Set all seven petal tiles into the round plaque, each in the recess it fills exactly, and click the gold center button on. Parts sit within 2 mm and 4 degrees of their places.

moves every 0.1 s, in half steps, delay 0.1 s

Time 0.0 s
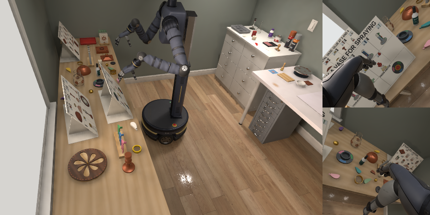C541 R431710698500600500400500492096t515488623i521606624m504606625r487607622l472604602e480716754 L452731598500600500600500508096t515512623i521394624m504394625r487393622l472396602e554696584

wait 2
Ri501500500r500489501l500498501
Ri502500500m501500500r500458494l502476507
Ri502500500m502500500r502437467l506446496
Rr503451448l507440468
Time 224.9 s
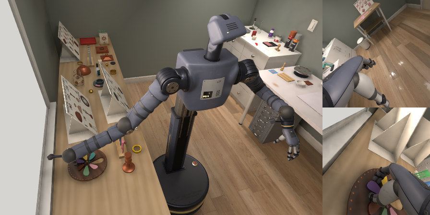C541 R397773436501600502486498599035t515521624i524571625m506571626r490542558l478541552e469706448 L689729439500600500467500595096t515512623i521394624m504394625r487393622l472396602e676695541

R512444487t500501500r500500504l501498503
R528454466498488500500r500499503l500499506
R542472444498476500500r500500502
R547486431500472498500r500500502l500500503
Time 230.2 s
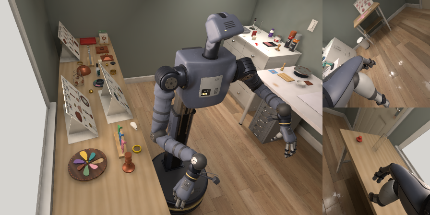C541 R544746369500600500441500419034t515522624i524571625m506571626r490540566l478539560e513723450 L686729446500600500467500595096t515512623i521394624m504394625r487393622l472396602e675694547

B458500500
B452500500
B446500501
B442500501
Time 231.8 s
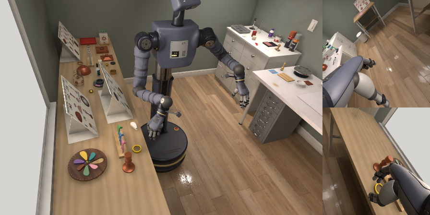C541 R509745471500600500441500419034t515522624i524571625m506571626r490540566l478539560e478723550 L651729548500600500467500594096t515512623i521394624m504394625r487393622l472396602e640695647

B450500500
B455500500
B462500500
B469500500
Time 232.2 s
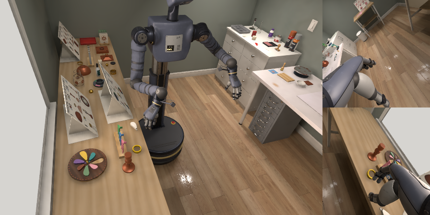C541 R503745490500600500441500419034t515522624i524571625m506571626r490540566l478539560e471723571 L645729567500600500467500594096t515512623i521394624m504394625r487393622l472396602e632695669

B476500500
B483500500
B490500500
hold
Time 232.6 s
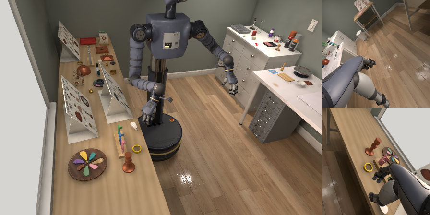C541 R499745501500600500442500419034t515522624i524571625m506571626r490540566l478539560e467723582 L641729578500600500467500594096t515512623i521394624m504394625r487393622l472396602e628695679

hold
hold
hold
hold
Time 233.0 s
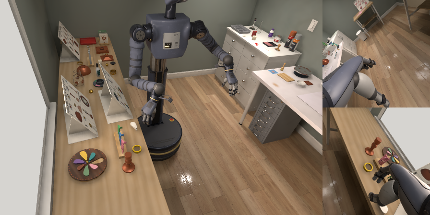C541 R499746500500600500442500419034t515522624i524571625m506571626r490540566l478539560e467723583 L641729578500600500467500594096t515512623i521394624m504394625r487393622l472396602e628695680

R493504506t500498500i500502500m500503500e488500502
R486510511500502500500t500496500i500504500m500504500e474498503
R473520520500506500500i500504500e460498512
R463528528500506500500
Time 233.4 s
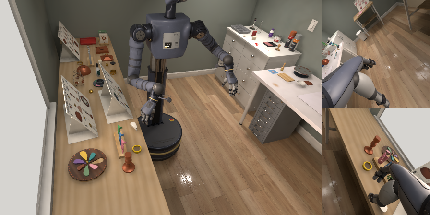C541 R497747502500600500440500420040t515520624i524574625m506575626r490540566l478539560e464722583 L641729578500600500467500594096t515512623i521394624m504394625r487393622l472396602e628694680

R455536538500508500500e472508553
R448540545500510500500
R444542546500510500500
R442542545500510500500
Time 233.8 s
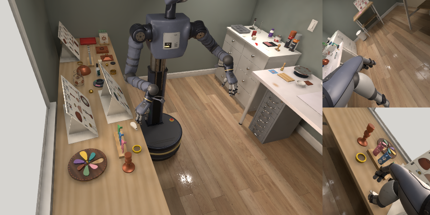C541 R486755511500600500435500424042t515518624i524576625m506575626r490540566l478539560e457723593 L641729578500600500467500594096t515512623i521394624m504394625r487393622l472396602e628695680

R447540541500508500500
R454534536500508502500
R461528530500506502500
R470522523500506500500
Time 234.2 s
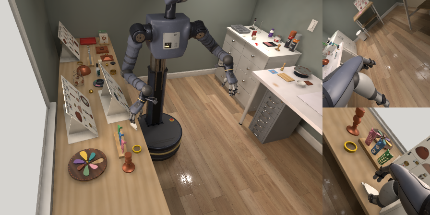C541 R475763519500600500431500428042t515518624i524576625m506575626r490540566l478539560e449722605 L641729578500600500467500594096t515512623i521394624m504394625r487393622l472396602e628695680

R479516515
R488510511
R493504506
hold
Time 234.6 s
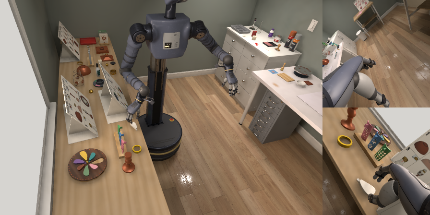C541 R471766522500600500429500429042t515518624i524576625m506575626r490540566l478539560e446721610 L641729578500600500467500594096t515512623i521394624m504394625r487393622l472396602e628695680

hold
hold
R500506500500502500500
R498512500
R496520503500502500500
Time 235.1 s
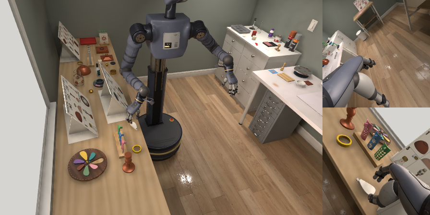C541 R471767523500600500429500430042t515518624i524576625m506575626r490540566l478539560e446721610 L641729578500600500467500594096t515512623i521394624m504394625r487393622l472396602e628695680

R498526502500502500500
R498530502500502500500
R498530500500502500500e502500498
R498528502
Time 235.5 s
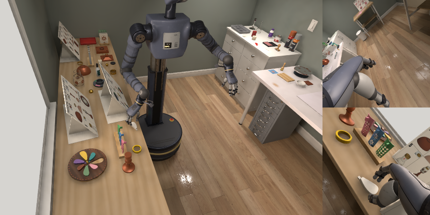C541 R471773523500600500428500431042t515518624i524576625m506575626r490540566l478539560e447721611 L641729578500600500467500594096t515512623i521394624m504394625r487393622l472396602e628695680

R500520500
R500514500
R500508500
R500504500
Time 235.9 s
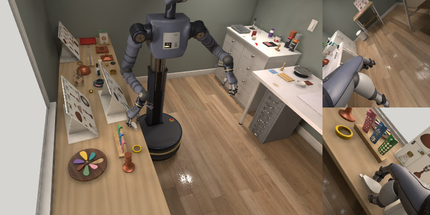C541 R470778523500600500427500431042t515518624i524576625m506575626r490540566l478539560e448721610 L641729578500600500467500594096t515512623i521394624m504394625r487393622l472396602e628695680

hold
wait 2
Rt500506500i500495500m500495500
hold
Rt500506500i500495500m500494500
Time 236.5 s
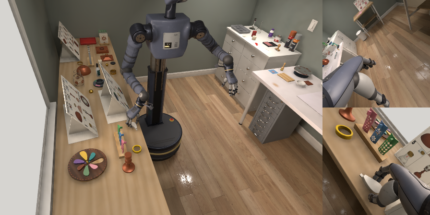C541 R470778523500600500427500431037t515521624i524573625m506573626r490540566l478539560e448721611 L641729578500600500467500594096t515512623i521394624m504394625r487393622l472396602e628695680

Rt500505500i500495500m500494500
Rt500504500i500495500m500494500
Rt500501500i500499500m500499499
Rt500505498i499499499m500498498r500500499l500500499
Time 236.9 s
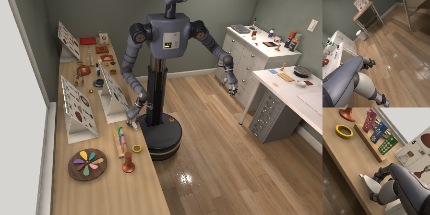C541 R470778523500600500427500431029t515524625i524568626m506568626r490540566l478539560e448721611 L641729578500600500467500594096t515512623i521394624m504394625r487393622l472396602e628695680

Rt500509498i499498499m500496498r500500497l501500497
hold
Rt501507499i500497500r500500497l501500497
Rr500500497
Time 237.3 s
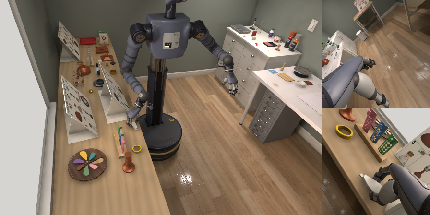C541 R470778523500600500427500431029t515525624i523569625m506569625r490540563l479539557e448721611 L641729578500600500467500594096t515512623i521394624m504394625r487393622l472396602e628695680

Rr500500497l500500498
Rr500500497l500500498
R500496500
R500492498t500507498r500501498l500501498
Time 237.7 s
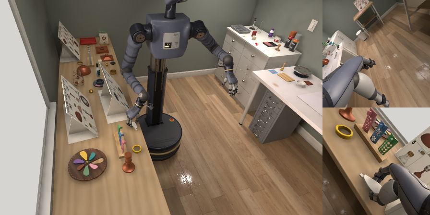C541 R470778523500600500427500431029t516525624i524569626m506568625r490540560l479539554e448721611 L641729578500600500467500594096t515512623i521394624m504394625r487393622l472396602e628695680

R500482498
R500468498
R503454495r499502499l500501499
R514442489500498500500e500502482
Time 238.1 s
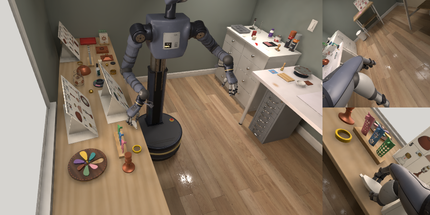C541 R470772523500600500427500431029t515525624i524569626m506568625r491541558l479541553e447721610 L641729578500600500467500594096t515512623i521394624m504394625r487393622l472396602e628695680

R529442480500494500500
R541454469500492502500
R548464464500490500500
R550466463500490500500
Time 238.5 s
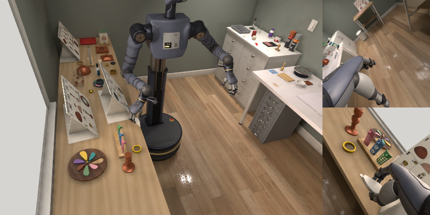C541 R477761518499600500431499428028t515525624i524569626m506568625r490542557l478541552e450722605 L641729578500600500467500594096t515512623i521394624m504394625r487393622l472396602e628695680

R550466463502490500500
R550464463502490500500
R547462462500490500500e528498447
R550464463500490500500
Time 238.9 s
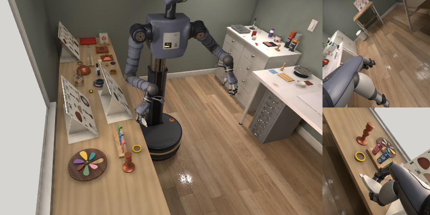C541 R488753509500600500436500423028t515525624i524569626m506568625r490542557l478541552e457724594 L641729578500600500467500594096t515512623i521394624m504394625r487393622l472396602e628695680

R546470466500492498500e524494450
R539476474500494498500e508490451
R527482482500496500500
R516488489500496500500e501494477
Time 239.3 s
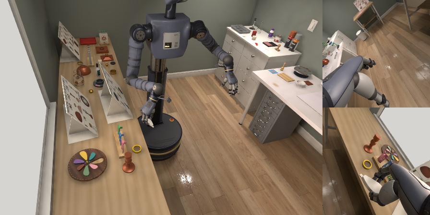C541 R497748503500600500440500420028t515525624i524569626m506568625r490542557l478541552e462722583 L641729578500600500467500594096t515512623i521394624m504394625r487393622l472396602e628694680

R509494494
R504498497
hold
hold
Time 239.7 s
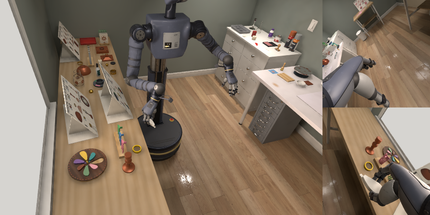C541 R500746502500600501442500419028t515525624i524569626m506568625r490542557l478541552e462721579 L641729578500600500467500594096t515512623i521394624m504394625r487393622l472396602e628694680

hold
B502500500
B507500500
R500500500t499506499m500496499 B515500500
B523500500
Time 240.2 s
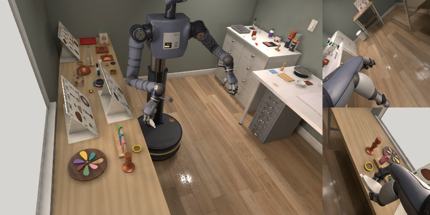C541 R500746501500600500442500419028t515525624i524569626m506568625r490542557l478541552e463721578 L641729577500600500467500594096t515512623i521394624m504394625r487393622l472396602e629694679

B531500500
B538500500
B545500500
B550500499
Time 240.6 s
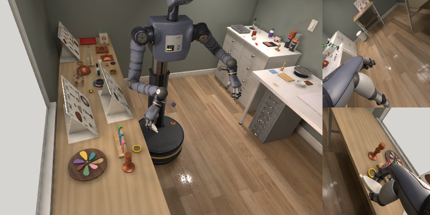C541 R504746488500600500442500419029t515525624i524569626m506568625r490542557l478541552e467721566 L645729565500600500467500594096t515512623i521394624m504394625r487393622l472396602e633694667

B556500499
B560500499
B564500500
B567500500
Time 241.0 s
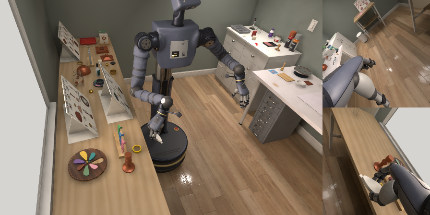C541 R512746466500600500442500419029t514525624i524569626m506568625r490542557l478541552e475721543 L653729542500600500467500594096t515512623i521394624m504394625r487393622l472396602e641694644

B569500500
B570500500
B570500499
B569500499
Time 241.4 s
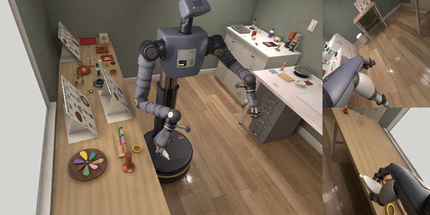C541 R522746437500600500442500419029t514525624i524569626m506568625r490542557l478541552e485721515 L663729513500600500467500594096t515512623i521394624m504394625r487393622l472396602e651694615

Rt501507499i500497499 B567500500
B565500500
B561500499
B557500499
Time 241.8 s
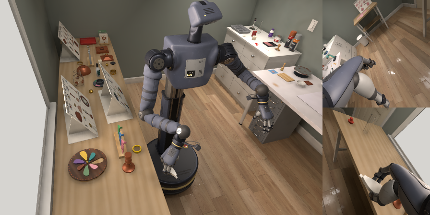C541 R530746412500600501442500419029t515525624i524568625m506568625r490542557l478541552e494721487 L672729488500600500467500594096t515512623i521394624m504394625r487393622l472396602e661694587

B552500500
B546500500
B539500500
B532500500
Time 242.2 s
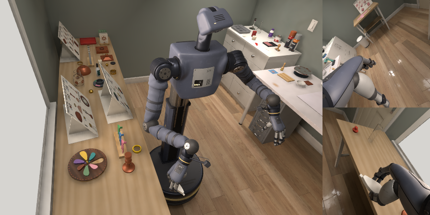C541 R539747386500600501441500419029t515525624i524568625m506568625r490542557l478541552e502721465 L681729462500600500467500595096t515512623i521394624m504394625r487393622l472396602e668694564

B524500500
B516500500
B509500500
hold
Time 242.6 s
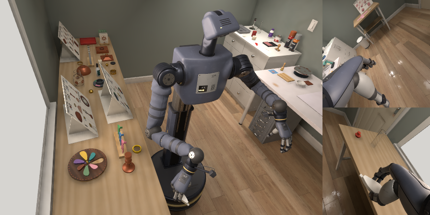C541 R543747376500600501441500419029t515525624i524568625m506568625r490542557l478541552e506721454 L684729451500600500467500595096t515512623i521394624m504394625r487393622l472396602e672694554

hold
hold
hold
hold
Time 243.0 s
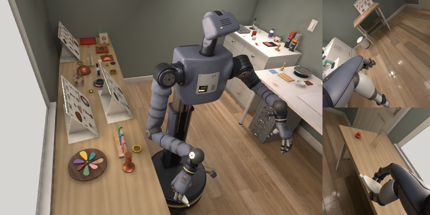C541 R543746376500600500441500419029t515525624i524568625m506568625r490542557l478541552e506721454 L684729451500600500467500595096t515512623i521394624m504394625r487393622l472396602e672694553

R492500500500502500500
R482500504500506500500
R467502509500510500500
R451504512500514500500
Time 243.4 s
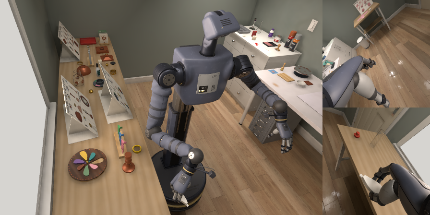C541 R541746376500600501440500420029t515525624i524568625m506568625r490542557l478541552e505721454 L684729451500600500467500595096t515512623i521394624m504394625r487393622l472396602e672694553

R433504514500520500500
R417504515500526500500
R409506515500528500500
R407506513500528500500e462496522
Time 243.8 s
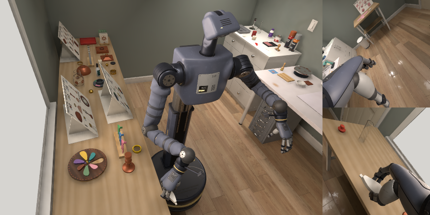C541 R527747379500600501429500430029t515525624i524568625m506568625r490542557l478541552e500722459 L684729451500600500467500595096t515512623i521394624m504394625r487393622l472396602e672694553

R407504515500526502500
R409504517500526502500
R414502518500528500500
R415500515500528500500
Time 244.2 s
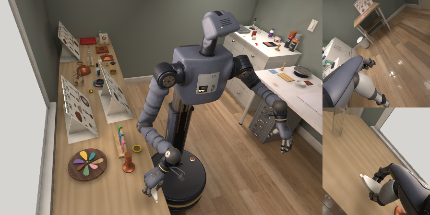C541 R507749382500600501416500446029t515525624i524568625m506568625r490542557l478541552e492721465 L684729451500600500467500595096t515512623i521394624m504394625r487393622l472396602e672695553

R415500515500526502500
R415502515500526502500t502507499m500497499e474492513
R413502516500528500500
R411502514500528500500
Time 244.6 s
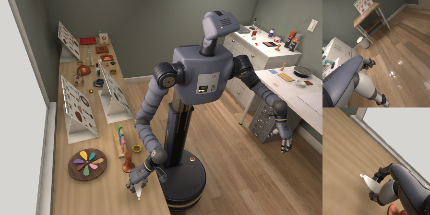C541 R488749385500600500406500465029t515525624i524568625m506568625r490542557l478541552e487720469 L684729451500600500467500595096t515512623i521394624m504394625r487393622l472396602e672695553

R411504514500528502500
R415506515500530502500
R420506517500532500500e484494501
R424504520500532500500
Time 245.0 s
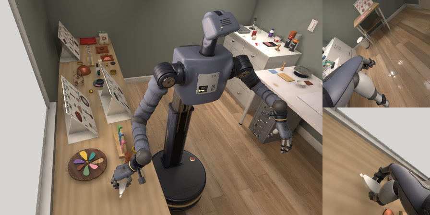C541 R468750388500600500401500486029t516525624i524569625m506568625r490542557l478541552e484719470 L684729451500600500467500595096t515512623i521394624m504394625r487393622l472396602e672694553

R428506527500532502500
R433508530500532502500
R437508529500532502500t499507498
R441508529500532502500
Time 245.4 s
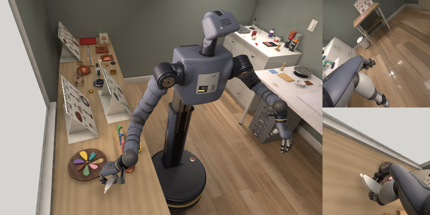C541 R452751394501600500401500511029t516525624i524569625m506568625r490542557l478541552e481718471 L684729451500600500467500595096t515512623i521394624m504394625r487393622l472396602e672695553

R444508528500532500500
R449508529500532500500
R453506530500532502500
R455508532500532502500e493494493
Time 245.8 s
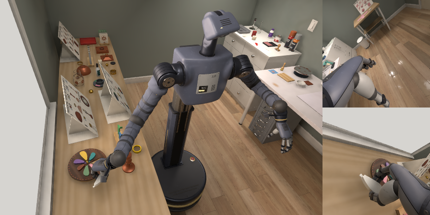C541 R441753399501600500405501532028t515525624i524569625m506569625r490542557l478541552e481717469 L684729451500600500467500595096t515512623i521394624m504394625r487393622l472396602e672695553

R462510532500532500500
R467512539500532500500
R469514555500532500500
R469516576500530502500
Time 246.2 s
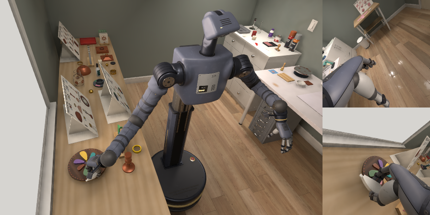C541 R431756408501600500418500557028t515525624i524569625m506569625r490542557l478541552e480717468 L684729451500600500467500595096t515512623i521394624m504394625r487393622l472396602e672694553

R479518588500528502500
R490518590500526500500e510508551
R496518578500524500500
R497518566502520500500
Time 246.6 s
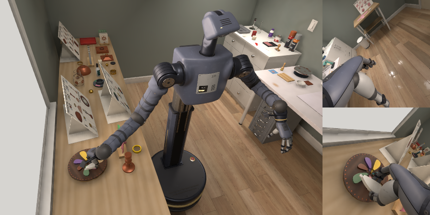C541 R426760426500600500432500573028t515525624i524569625m506569625r490542557l478541552e483718478 L684729451500600500467500595096t515512623i521394624m504394625r487393622l472396602e672694553

R498514551502516500500
R500508539500512500500
R501506524500508502500
R501504514
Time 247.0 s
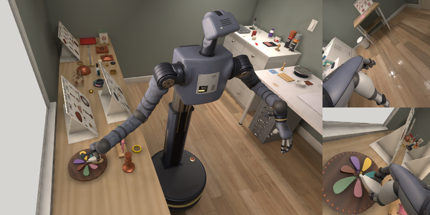C541 R426763437501600500442501581028t515525624i524569625m506569625r490542557l478541552e486720484 L684729451500600500467500595096t515512623i521394624m504394625r487393622l472396602e672695553

R501502506502502500500
R500500502
hold
hold
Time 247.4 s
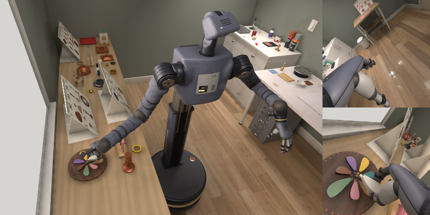C541 R426763440500600501444500583028t515525624i524569625m506569625r490542557l478541552e486720484 L684729451500600500467500595096t515512623i521394624m504394625r487393622l472396602e672695553

R502502502
R505508503
R505514505
R506520507t501506499
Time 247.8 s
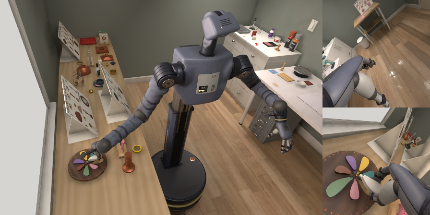C541 R426765440500600501444500583028t515525624i524569625m506569625r490542557l478541552e487720485 L684729451500600500467500595096t515512623i521394624m504394625r487393622l472396602e672695553

R506524507
R503524505
R502520502500502502500
R500516500
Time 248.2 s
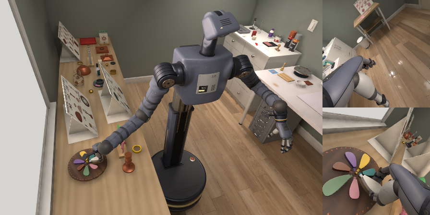C541 R427770441500600501444499583029t516525624i524569625m506569625r490542557l478541552e489720486 L684729451500600500467500595096t515512623i521394624m504394625r487393622l472396602e672695553

R500512500
R502506500
R502502500
hold
